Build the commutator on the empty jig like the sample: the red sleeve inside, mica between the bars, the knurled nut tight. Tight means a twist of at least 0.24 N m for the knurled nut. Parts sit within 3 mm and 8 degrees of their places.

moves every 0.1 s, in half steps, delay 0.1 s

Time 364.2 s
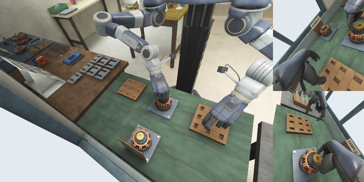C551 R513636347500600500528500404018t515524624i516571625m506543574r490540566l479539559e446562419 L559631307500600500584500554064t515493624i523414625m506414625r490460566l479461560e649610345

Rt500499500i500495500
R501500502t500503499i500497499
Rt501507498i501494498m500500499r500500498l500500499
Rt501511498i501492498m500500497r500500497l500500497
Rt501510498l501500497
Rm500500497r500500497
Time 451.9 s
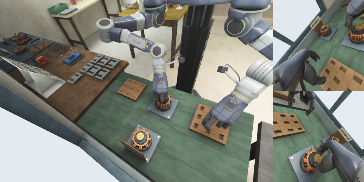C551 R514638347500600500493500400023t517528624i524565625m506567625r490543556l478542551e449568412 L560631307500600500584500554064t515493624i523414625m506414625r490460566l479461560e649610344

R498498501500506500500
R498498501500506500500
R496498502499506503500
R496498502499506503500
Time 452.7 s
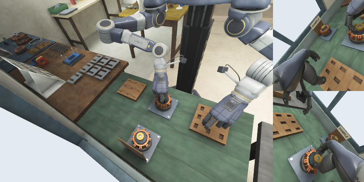C551 R514638347500600500486500401023t515528624i524565625m506567625r490543556l478542551e450569411 L560631307500600500584500554064t515493624i523414625m506414625r490460566l479461560e649610344

hold
hold
R496498502498504501500e503492497
hold
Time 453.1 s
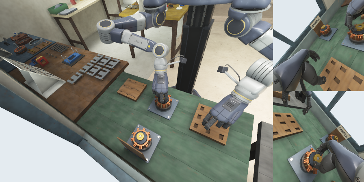C551 R514638347500600500485500401023t515528624i524565625m506567625r490543556l478542551e450569410 L560631307500600500584500554064t515493624i523414625m506414625r490460566l479461560e649610344

R496498502500506500500
R496498502500508500500
hold
R496498502501506502500
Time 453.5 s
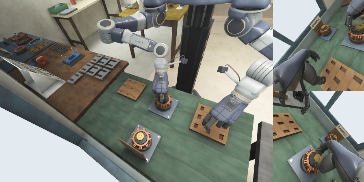C551 R514638347500600500481500402023t514528624i524564625m506568625r490543556l478542551e450568409 L560631307500600500584500554064t515493624i523414625m506414625r490460566l479461560e649610344

R494500502501508502500
R494500502500508500500
R495498504500506500500
R494500502500506500500
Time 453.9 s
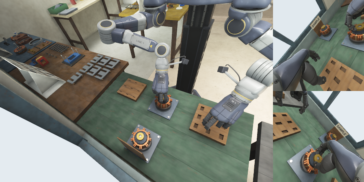C551 R514638347500600500478500403023t514528624i524564624m506568625r490543556l478542551e451568408 L560631307500600500584500554064t515493624i523414625m506414625r490460566l479461560e649610344

R494500502500506500500
R494498502501506502500
hold
R494500502500504500500
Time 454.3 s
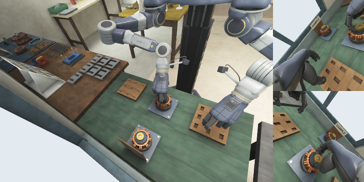C551 R514638347500600501475500403023t513528624i524564624m506568625r490543556l478542551e452569407 L560631307500600500584500554064t515493624i523414625m506414625r490460566l479461560e649610344

hold
R495500504498504501500
hold
R496498502501506502500t507525491i497490497m499486494
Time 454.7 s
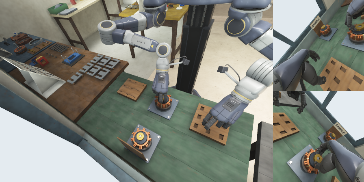C551 R514638347500600500474500404023t513528624i524564624m506568625r490543556l478542551e452569407 L560631307500600500584500554064t515493624i523414625m506414625r490460566l479461560e649610344

R494498502501508502500
R494500502500508500500
R494500502500506500500
R493498503500506500500
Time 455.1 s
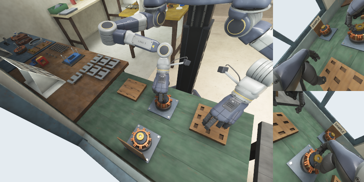C551 R515638347500600500470500405023t513528624i523564625m506568625r490543556l478542551e452569406 L560631307500600500584500554064t515493624i523414625m506414625r490460566l479461560e649610344

hold
hold
R493500503501504502500t508526491
hold
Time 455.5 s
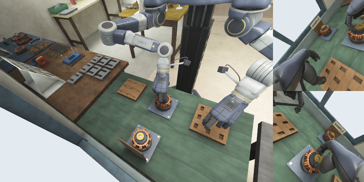C551 R515638347500600500469500405023t513528624i523564625m506568625r490543556l478542551e452569406 L560631307500600500584500554064t515493624i523414625m506414625r490460566l479461560e649610344

R493500503500504500500
R493500503500506500500
hold
hold
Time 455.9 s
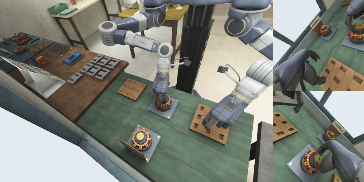C551 R515638347500600500467500405023t514528624i523564625m506568625r490543556l478542551e453570406 L560631307500600500584500554064t515493624i523414625m506414625r490460566l479461560e649610344

R493500503501504502500
hold
R493500503500506500500
hold
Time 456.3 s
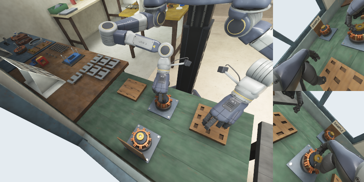C551 R515638347500600500467500406023t514528624i523564625m506568625r490543556l478542551e453570405 L560631307500600500584500554064t515493624i523414625m506414625r490460566l479461560e649610344

hold
R493498503501504502500
R493498503501506502500
hold
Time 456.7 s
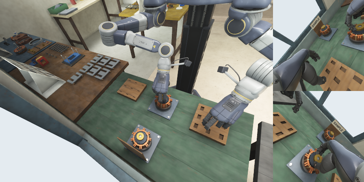C551 R515638347500600500465500406023t514528624i523564625m506568625r490543556l478542551e453570405 L560631307500600500584500554064t515493624i523414625m506414625r490460566l479461560e649610344

hold
R493498503498506501500
R494498502498508501500
R495498504501508502500
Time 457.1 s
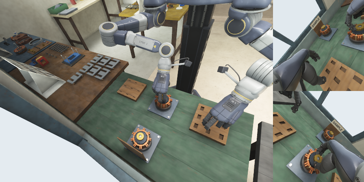C551 R515638347500600500463500407023t514528624i523564625m506568625r490543556l478542551e453570404 L560631307500600500584500554064t515493624i523414625m506414625r490460566l479461560e649610344

R493498505501508502500
R493498503500508500500
R493500503500508500500
R500498504500498500500
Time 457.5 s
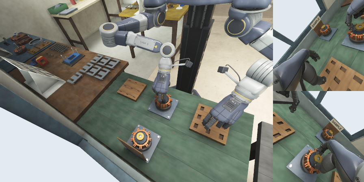C551 R515638347500600500460500409023t514528624i523564624m506568625r490543556l478542551e454570403 L560631307500600500584500554064t515493624i523414625m506414625r490460566l479461560e649610344

hold
R497498503t509525491i499491497m500485494
hold
hold
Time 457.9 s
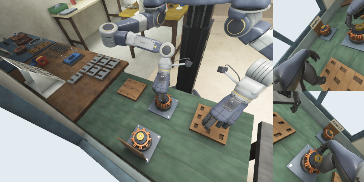C551 R515638347500600500462500408023t515528624i524564625m507568625r490543556l478542551e454571404 L559631307500600500584500554064t515493624i523414625m506414625r490460566l479461560e649610344

hold
hold
hold
hold
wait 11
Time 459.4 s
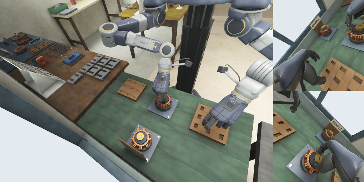C551 R515638347500600500461500408023t515528624i524564625m507568625r490543556l478542551e454570404 L560631307500600500584500554064t515493624i523414625m506414625r490460566l479461560e649610344

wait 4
Rt506525491m498484494
hold
hold
R499498503500504500500
R499498503500508500500
R499498503498510501500
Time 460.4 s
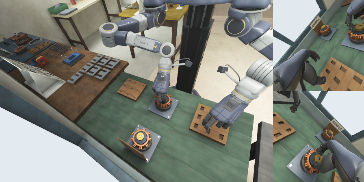C551 R515638347500600500461500408023t515528624i524564624m505568625r490543556l478542551e454571403 L560631307500600500584500554064t515493624i523414625m506414625r490460566l479461560e649610344

R499500503498508501500
R497500503500508500500
R497498503500508500500
R497498503500506500500
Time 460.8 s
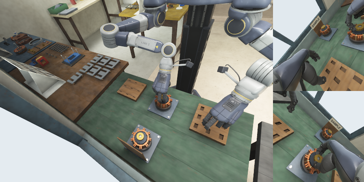C551 R515638347500600500456500410023t514528624i524564624m505569625r490543556l478542551e455571402 L560631307500600500584500554064t515493624i523414625m506414625r490460566l479461560e649610344

hold
R497500503500504500500
R497500503500506500500
hold
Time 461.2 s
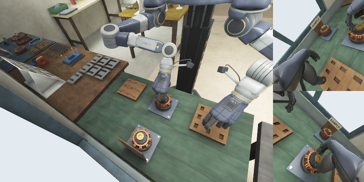C551 R515638347500600500454500411023t514528624i524564624m506569625r490543556l478542551e456571402 L560631307500600500584500554064t515493624i523414625m506414625r490460566l479461560e649610344

R497500503500504500500
R499498503500500500500
hold
hold
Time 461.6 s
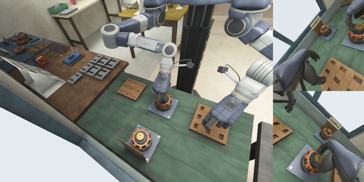C551 R515638347500600500454500411023t514528624i524564624m505569625r490543556l478542551e456572401 L560631307500600500584500554064t515493624i523414625m506414625r490460566l479461560e649610344

hold
hold
hold
hold
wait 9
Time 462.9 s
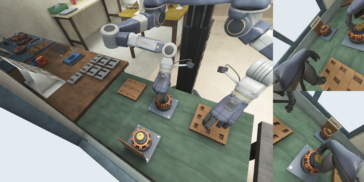C551 R515638347500600500454500411023t514528624i524564624m505569625r490543556l478542551e456572401 L560631307500600500584500554064t515493624i523414625m506414625r490460566l479461560e649610344

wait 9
Ri498492498m500483493
hold
hold
hold
hold
hold
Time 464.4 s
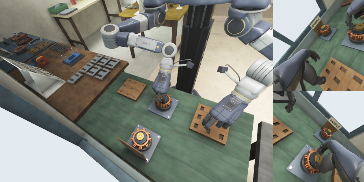C551 R515638347500600500454500411023t514528624i523564625m506569625r490543556l478542551e456572401 L560631307500600500584500554064t515493624i523414625m506414625r490460566l479461560e649610344

hold
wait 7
R499500503500504500500
R499500503500506500500
R499500503500508500500
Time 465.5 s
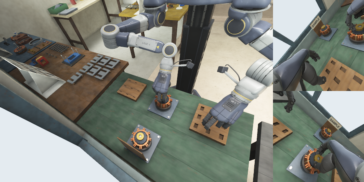C551 R515638347500600500453500412023t514528624i523564625m506569625r490543556l478542551e456572401 L560631307500600500584500554064t515493624i523414625m506414625r490460566l479461560e649610344

R499500503500508500500
hold
hold
hold
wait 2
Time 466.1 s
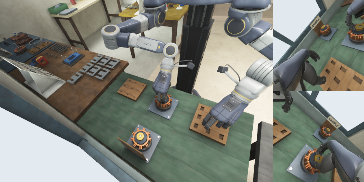C551 R515638347500600500450500413023t514528624i523564625m506569625r490543556l478542551e457572400 L560631307500600500584500554064t515493624i523414625m506414625r490460566l479461560e649610344

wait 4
R500498504500506500500
R500498504500510500500
R499500503500510500500
R498498505500510500500
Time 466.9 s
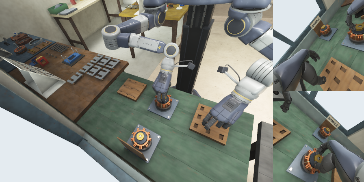C551 R515638347500600500448500415023t514528624i523564625m506569625r490543556l478542551e457572399 L560631307500600500584500554064t515493624i523414625m506414625r490460566l479461560e649610344

R498498505500512500500
R498500505500512500500
R498500505500512500500
R498500505500512500500t508524492i499492497m499482492
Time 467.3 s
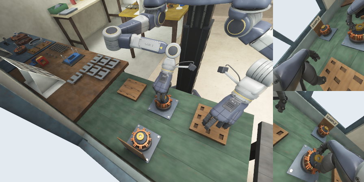C551 R515638347500600500442500418023t513528624i523564625m507569625r490543556l478542551e458573398 L560631307500600500584500554064t515493624i523414625m506414625r490460566l479461560e649610344

R499500507500512500500t500519494m499481491
R499498507500510500500
R497498508500510500500t498518494
R497500508500510500500e506498493
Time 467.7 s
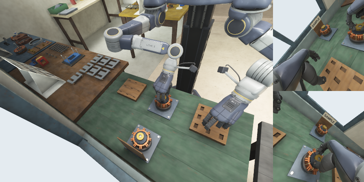C551 R515638346500600499436499423019t519532623i523562624m507569625r490543556l478542551e460574396 L560631307500600500584500554064t515493624i523414625m506414625r490460566l479461560e649610344

hold
hold
hold
Rt498519493i499495498
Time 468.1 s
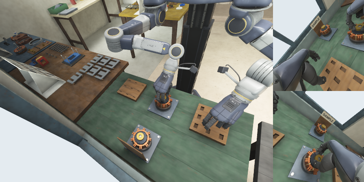C551 R515638346500600499434499425019t518531623i523562624m507569625r490543556l478542551e461573395 L560631307500600500584500554064t515493624i523414625m506414625r490460566l479461560e649609345

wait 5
Rt497519493
hold
hold
hold
Rt496518493i500496499
hold
R500498504500500500500
hold
hold
hold
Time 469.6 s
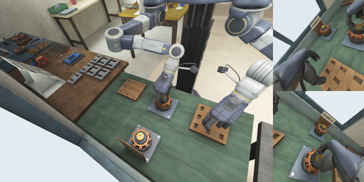C551 R515638346500600499434499425019t516531623i524561624m506569625r490543556l478542551e461574395 L560631307500600500584500554064t515493624i523414625m506414625r490460566l479461560e649609345

R499498503500500500500
hold
hold
Rt496519493i500499500
R499498503
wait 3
Rt497518494
Rt498509498m500491497
Rt500499500i500501500m500500501
Rt500499500i500502500m500502500
Rt500498499i500503500m500503499
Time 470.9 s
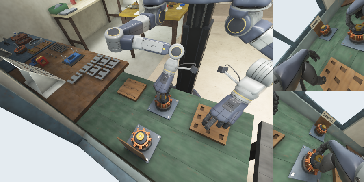C551 R515638346500600499434499425021t516529624i524561624m506570625r490543556l478542551e461574395 L560631307500600500584500554064t515493624i523414625m506414625r490460566l479461560e649609345

Rt499497499i500504500m500503499
Rt499490500i500510501m500508500r500499502l500499502
Rt499489501i500511501m500506501r500499504l500499503
Rt500492501i500509501m500502501r500497505l501498505
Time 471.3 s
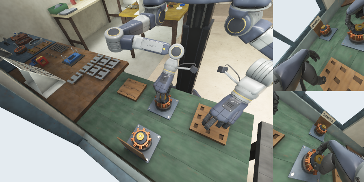C551 R515638346500600499434499425035t515523623i524569624m506576625r490542557l478542552e461574395 L559631307500600500584500554064t515493624i523414625m506414625r490460566l479461560e649609345

Rt500497501r500499506l501499503
Rl501498503
Ri500501500r500501503l501498503
Rr500500502
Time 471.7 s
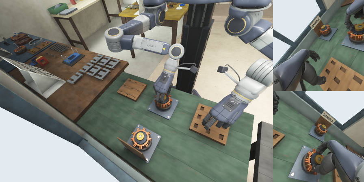C551 R515638346500600499434499425043t515517624i524575625m506577625r490541564l479539557e461574395 L560631307500600500584500554064t515493624i523414625m506414625r490460566l479461560e649609345

Rr500500502l500500502
hold
Rr500500501
R498500505500496500500
R495500509500490500500
R493500509501482502500
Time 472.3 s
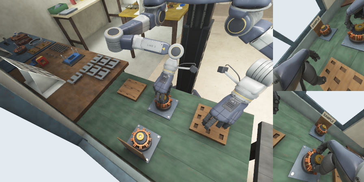C551 R515638346500600499435499424044t515518624i524576625m506577625r490541566l479539559e461574396 L560631307500600500584500554064t515493624i523414625m506414625r490460566l479461560e649609345

R492498508501472502500
R495498504500466500500
R495500504499466498500e474488535
R496500506499466498500
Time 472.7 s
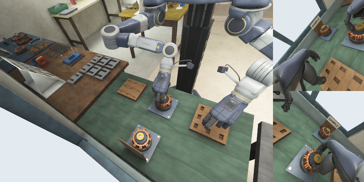C551 R514638347500600499453499411044t515518624i524576625m506577625r490541566l479539559e456572401 L560631307500600500584500554064t515493624i523414625m506414625r490460566l479461560e649609345

R496498506500466500500
R495498504500466500500
R495500504500468500500
R496498506500472500500e484488529
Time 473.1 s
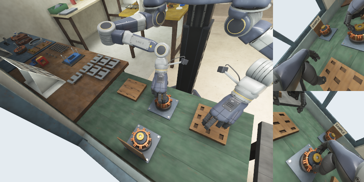C551 R513638348500600500478500402044t515518624i524576625m506577625r490541566l479539559e450570409 L559631307500600500584500554064t515493624i523414625m506414625r490460566l479461560e649610344

R498498505499478498500
R499500503499486498500
hold
hold
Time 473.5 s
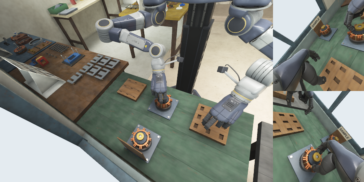C551 R513638348500600500492500400044t515518624i524576625m506577625r490541566l479539559e448569414 L559631307500600500584500554064t515493624i523414625m506414625r490460566l479461560e649609345

hold
R502498499
R503498497
R504498498
hold
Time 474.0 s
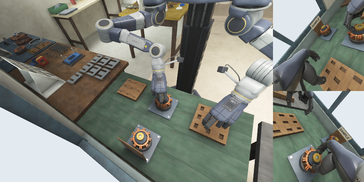C551 R513638347501600500492500400044t515518624i524576625m506577625r490541566l479539559e448569414 L559631307500600500584500554064t515493624i523414625m506414625r490460566l479461560e649609345

hold
hold
Rt500509500i500492500m500491500
Rt500512500i500489500m500488500
Rt500512500i500489500m500488500
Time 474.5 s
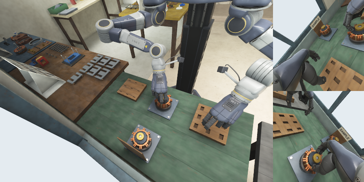C551 R513638347501600500492500400040t515519625i524574625m506575626r490541566l479539559e448569413 L559631307500600500584500554064t515493624i523414625m506414625r490460566l479461560e649609345

Rt500503499i500499500m500498499
Rt502517495i499493498m500494497r500500498l500501499
Rt503531487i498486495m499487493r500500497l501500497
Rt505537483i497482493m499483492l501500497
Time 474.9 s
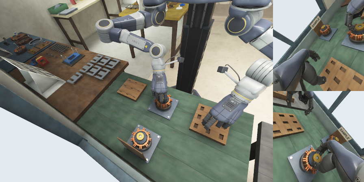C551 R513638347501600500492500400025t515527624i524568625m506567625r490541565l479539559e448569413 L559631307500600500584500554064t515493624i523414625m506414625r490460566l479461560e649609345

R500498500r500500497l501500497
Rt505537483i497479493m500482492r500500497
Rr500500497l500500498
Rr500500497l500500498
